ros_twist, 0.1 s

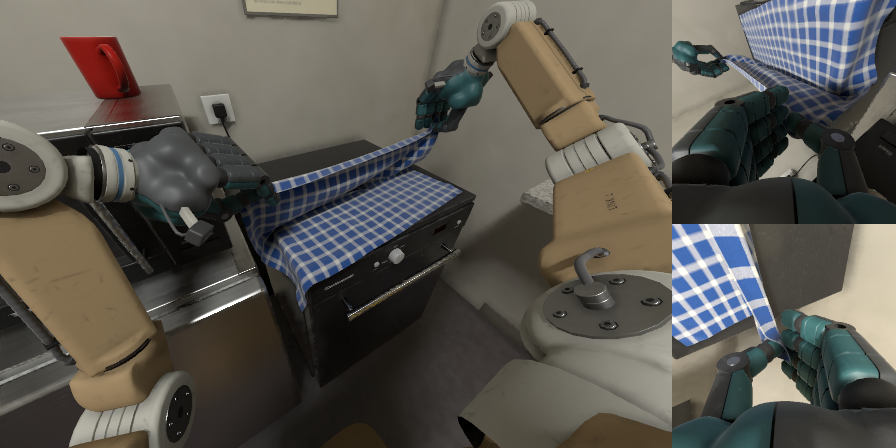R 604 -695 180, 52 -17 -84, 83 -14 54, 0, tips 0 -12 180, 43 7 184, 14 7 184, -14 7 184, -43 7 184. L 519 -112 175, 35 -80 -49, 12 56 -82, 0, tips 0 16 180, 43 -4 183, 14 -4 183, -14 -4 183, -43 -4 183. Head -31 39. Camera 127 -50 389, 66 -40 -64, -52 -85 0

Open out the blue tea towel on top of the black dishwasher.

right_twist: {linear: {x: -0.018, y: 0.001, z: 0.004}, angular: {x: 0.01, y: 0.01, z: 0.04}}
right_gripper: {position: 0.000}
right_thumb: {thumb_x: 0.000, thumb_y: 0.000, thumb_z: 0.000}
right_index: {index_x: 0.000, index_y: 0.000, index_z: 0.000}
right_middle: {middle_x: 0.000, middle_y: 0.000, middle_z: 0.000}
right_ring: {ring_x: 0.000, ring_y: 0.000, ring_z: 0.000}
right_little: {little_x: 0.000, little_y: 0.000, little_z: 0.000}
left_twist: {linear: {x: 0.000, y: 0.000, z: 0.000}, angular: {x: 0.00, y: 0.00, z: 0.00}}
left_gripper: {position: 0.000}
left_thumb: {thumb_x: 0.000, thumb_y: 0.000, thumb_z: 0.000}
left_index: {index_x: 0.000, index_y: 0.000, index_z: 0.000}
left_middle: {middle_x: 0.000, middle_y: 0.000, middle_z: 0.000}
left_ring: {ring_x: 0.000, ring_y: 0.000, ring_z: 0.000}
left_little: {little_x: 0.000, little_y: 0.000, little_z: 0.000}
head: {pan: 0.00, tilt: 0.00}
